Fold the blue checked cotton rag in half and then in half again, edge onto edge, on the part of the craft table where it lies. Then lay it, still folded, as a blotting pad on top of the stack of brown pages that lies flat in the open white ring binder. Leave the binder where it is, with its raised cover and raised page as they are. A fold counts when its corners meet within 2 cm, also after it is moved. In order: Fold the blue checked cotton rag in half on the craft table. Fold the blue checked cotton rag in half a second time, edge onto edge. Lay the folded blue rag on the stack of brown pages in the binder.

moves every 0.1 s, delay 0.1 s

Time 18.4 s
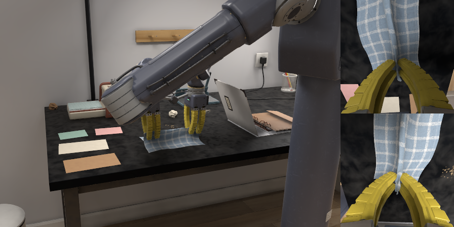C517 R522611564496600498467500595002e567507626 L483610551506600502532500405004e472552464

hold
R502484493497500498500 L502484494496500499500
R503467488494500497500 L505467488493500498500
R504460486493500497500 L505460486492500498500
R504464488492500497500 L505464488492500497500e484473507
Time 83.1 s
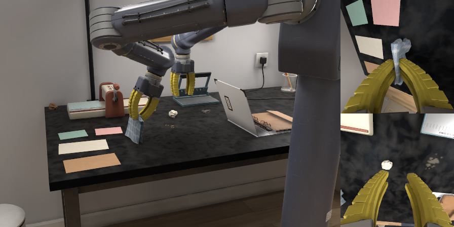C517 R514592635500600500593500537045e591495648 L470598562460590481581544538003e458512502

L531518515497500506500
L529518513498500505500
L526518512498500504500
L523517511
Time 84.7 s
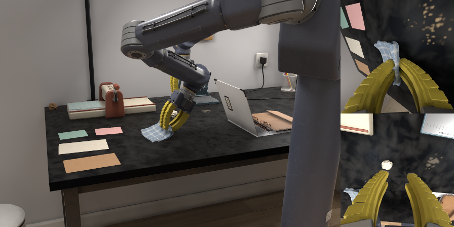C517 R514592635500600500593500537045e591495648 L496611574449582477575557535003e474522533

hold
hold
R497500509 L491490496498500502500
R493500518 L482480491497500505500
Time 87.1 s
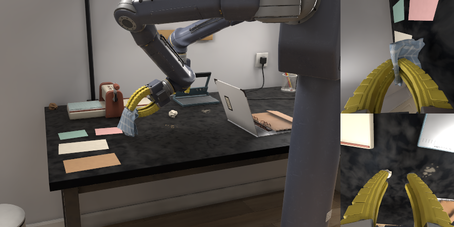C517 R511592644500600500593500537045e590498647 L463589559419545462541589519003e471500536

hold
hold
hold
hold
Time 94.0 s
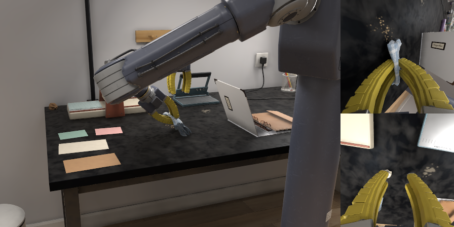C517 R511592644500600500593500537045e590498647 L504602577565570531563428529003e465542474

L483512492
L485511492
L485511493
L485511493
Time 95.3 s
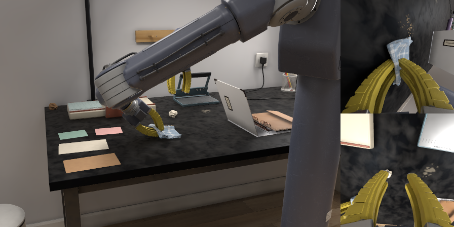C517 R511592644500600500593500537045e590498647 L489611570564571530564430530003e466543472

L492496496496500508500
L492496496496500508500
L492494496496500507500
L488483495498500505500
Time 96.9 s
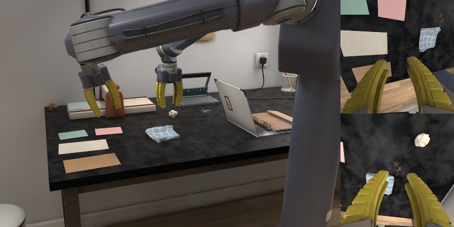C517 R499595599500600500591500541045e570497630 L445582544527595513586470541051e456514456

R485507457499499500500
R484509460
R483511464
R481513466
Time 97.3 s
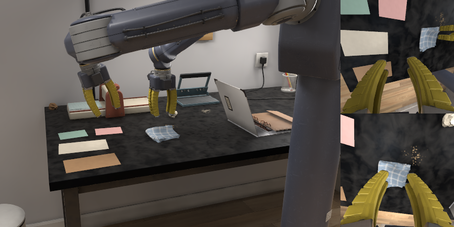C517 R493598583500600500591500542045e560501617 L445582544527595513586470541051e456514456

R482513469
R489508481
R496502494
hold
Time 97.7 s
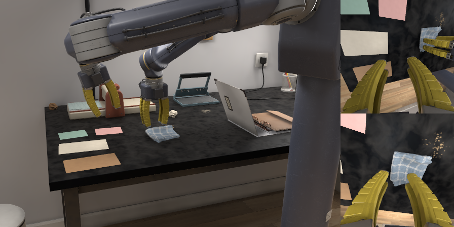C517 R485603568501600500591500542045e554507605 L445582544527595513586470541051e456514456

hold
R498513501500503500500e502515497
R497526501500506500500e502527493
R498527500500505500500e502525492
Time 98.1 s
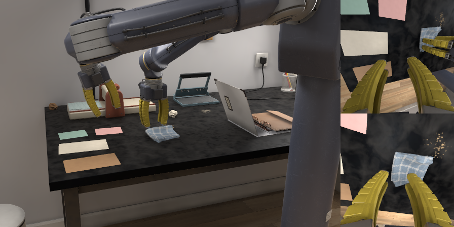C517 R485603568500600500591500542045e554509605 L445582544527595513586470541051e456514456

R499519500
R500514501
R500511501500500500493
R501507501
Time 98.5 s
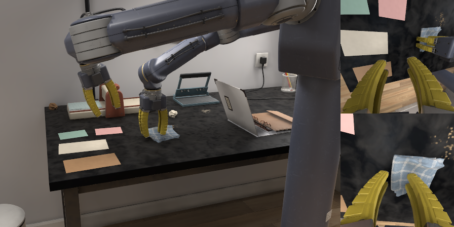C517 R484614568500600500593500536045e554518601 L445582544527595513586470541051e456514456

R503503501500500501485
R505503501
R506503502500500500478
R505503502
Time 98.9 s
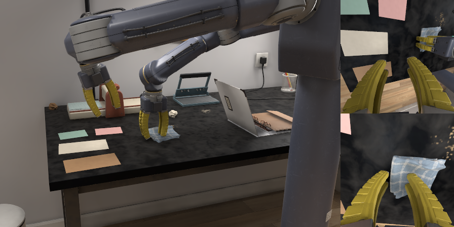C517 R485615569500600500593500536044e555518602 L445582544527595513586470541051e456514456

R505503502500500500470
R505503502
R504503502500500501490
R504502502500500500491
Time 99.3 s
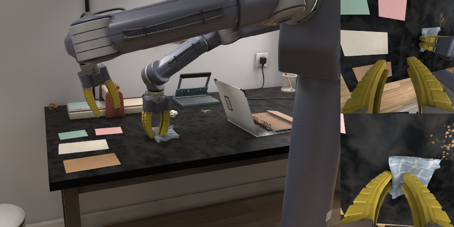C517 R487616570500600500593500536017e556518604 L445582544527595513586470541051e456514456

R505501502500500500492
R505502502500500500492
R505502502500500500490
R503502501500500500492
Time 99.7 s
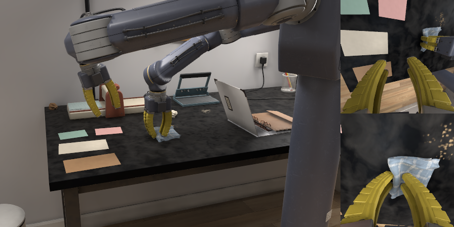C517 R489616570500600500593500536015e556517606 L445582544527595513586470541051e456514456

R501501501500500500495
R500501501500500500495
R500501500500500500494
R500501500500500500494
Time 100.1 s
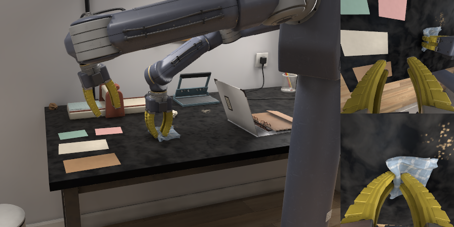C517 R489616571500600500593500536011e557517607 L445582544527595513586470541051e456514456

hold
hold
hold
hold
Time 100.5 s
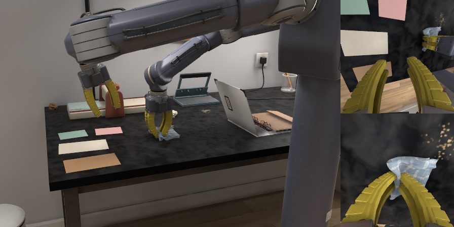C517 R489616571500600500593500536005e557517607 L445582544527595513586470541051e456514456

R500496500
R501491500500500500490
R500486500
R500484500
R500489500
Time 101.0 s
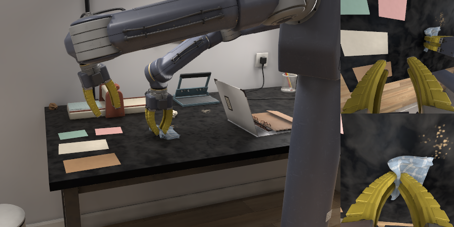C517 R489613571500600500593500536003e557515608 L445582544527595513586470541051e456514456

hold
hold
R505484504
R509468508
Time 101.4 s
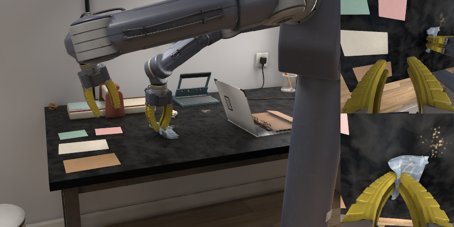C517 R489610571500600500593500536002e557513609 L445582544527595513586470541051e456514456

R505462517
R499464523
R496465529
R498468533
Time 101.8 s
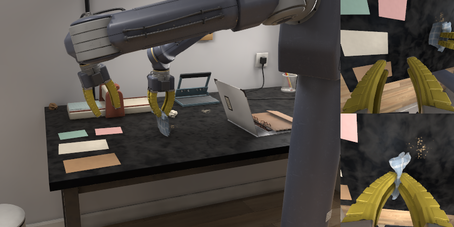C517 R491595577500600500593500536002e560501617 L445582544527595513586470541051e456514456

R505473538
R513478543
R522485545
R527489545
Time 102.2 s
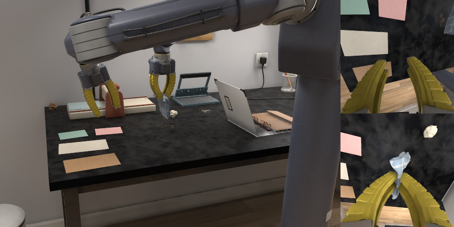C517 R492584591500600500593500536002e567493627 L445582544527595513586470541051e456514456

R529492546
R530492546
R532492543
R536493541
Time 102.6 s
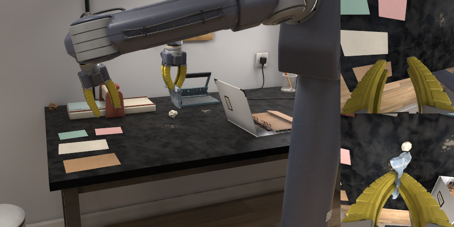C517 R504579611500600500593500536002e582489642 L445582544527595513586470541051e456514456

R540496536
R544498532500500499500
R547499526500499498500
R550500523
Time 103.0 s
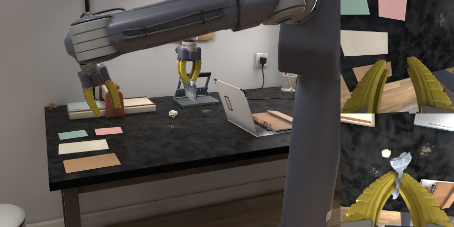C517 R523577629500600500593500536002e600486653 L445582544527595513586470541051e456514456

R550501521501500498500
R551502522
R550501521500500498500
R551501521500500498500
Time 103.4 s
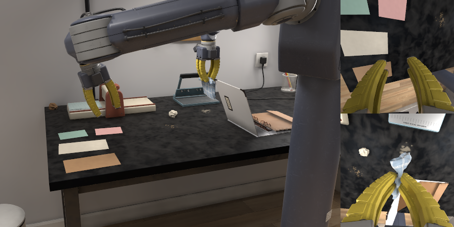C517 R545577639501600501593498537002e621484661 L445582544527595513586470541051e456514456

R551501519
R550502516501500498500
R550503511501500497500
R550504506501500496500
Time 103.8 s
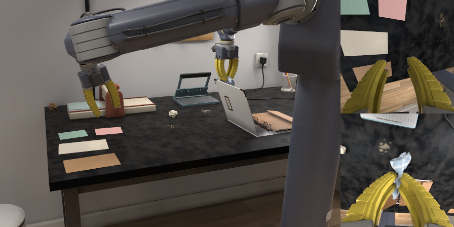C517 R568578647503600502593496537002e643484665 L445582544527595513586470541051e456514456

R549504500502500495500
R547504494502500494500
R544505489502500494500
R543506485502500494500
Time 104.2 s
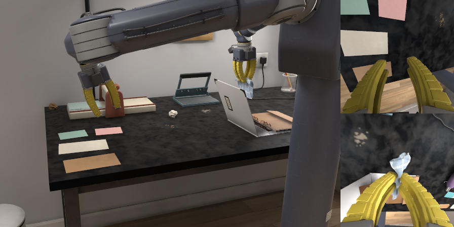C517 R589579647509599504592490537002e659483665 L445582544527595513586470541051e456514456

R541506483502500494500
R540506481502499493500e519509498
R540507480502500493500e519512498
R540507480502500494500e520514497
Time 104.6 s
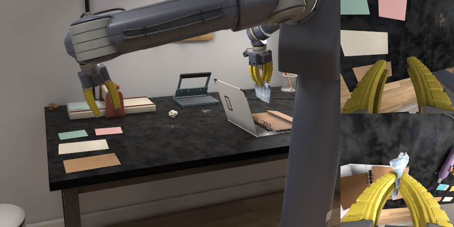C517 R608582640518598507591481537002e669485664 L445582544527595513586470541051e456514456

R540506481502500494500e520515496
R541506481502500493500e519514496
R540506481503500493500e519517495
R536506481503500494500e517516495
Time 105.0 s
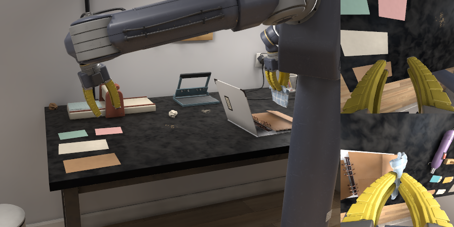C517 R625585631526596511589472536002e678491662 L445582544527595513586470541051e456514456

R523504488e509508497
hold
R500500500
R500500500499500499500
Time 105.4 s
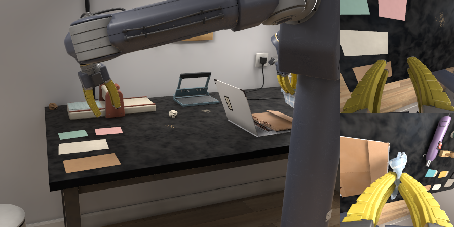C517 R635586626531594513587466535002e683495661 L445582544527595513586470541051e456514456

hold
hold
hold
hold
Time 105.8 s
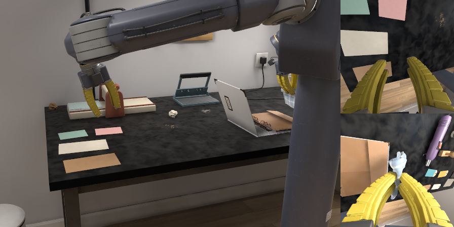C517 R636586626532594513587466536002e683495661 L445582544527595513586470541051e456514456

hold
hold
hold
hold
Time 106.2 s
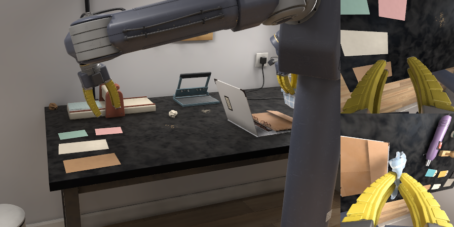C517 R636586626532594512587466536002e683495661 L445582544527595513586470541051e456514456

hold
hold
hold
hold
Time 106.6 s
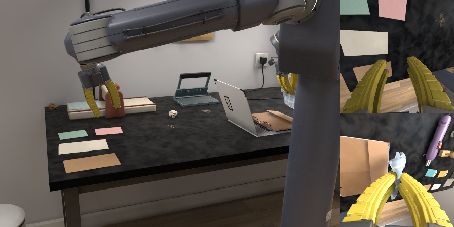C517 R635586626532594512587466536002e683495661 L445582544527595513586470541051e456514456

hold
hold
hold
hold
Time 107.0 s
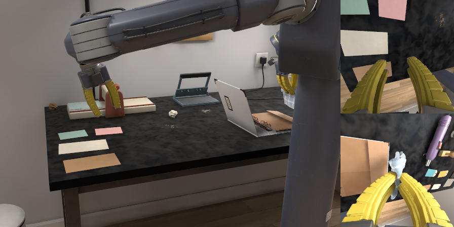C517 R635586626532594512587466536002e683495661 L445582544527595513586470541051e456514456

hold
hold
hold
hold
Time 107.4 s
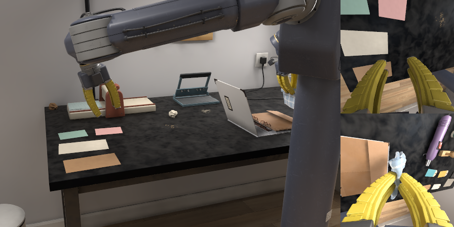C517 R635586626532594512587466536002e683495661 L445582544527595513586470541051e456514456

hold
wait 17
R489508495502500496500
R479516490504500492500
R475520488504500490500
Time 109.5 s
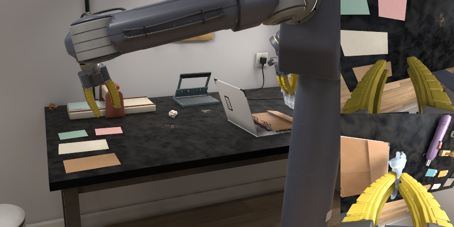C517 R635587626532594513587465535002e677496662 L445582544527595513586470541051e456514456

R477520489504501491500
R478521489503501492500
R478521490503500492500
R481519491502500494500
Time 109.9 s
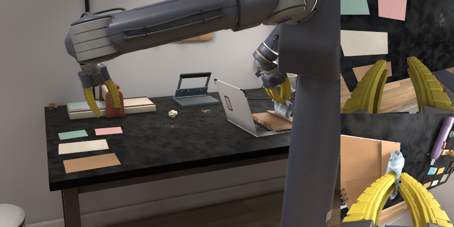C517 R623597620547586519580450532002e646502665 L445582544527595513586470541051e456514456

R483516492501500497500
R484514493501500499500
R485513493e484515494
R486513494
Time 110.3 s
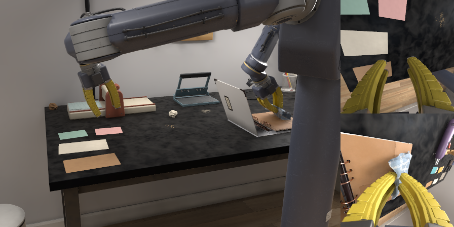C517 R616604617553582521577443530002e628508662 L445582544527595513586470541051e456514456

R488512495
R492507497
hold
hold
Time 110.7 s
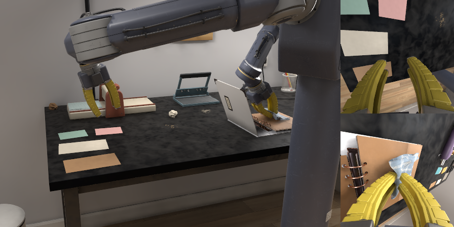C517 R610609615553582521577443530002e623513660 L445582544527595513586470541051e456514456

R500500499
hold
R500500500
hold
